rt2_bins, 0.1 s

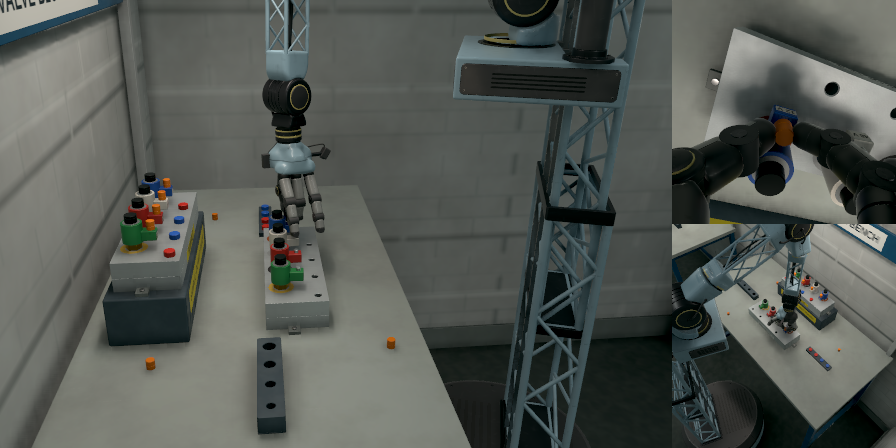R 529 124 120, -4 6 -100, -61 79 7, 10, tips 0 -18 175, 30 96 176, 0 15 177, -30 95 176. Base. Camera 123 1445 684, 20 -90 -39, -97 -23 1

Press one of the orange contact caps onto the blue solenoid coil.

0 128 128 128 128 128 128 255 128 128 128 128 128 128 128 128 128 128 128 128 128 128 128
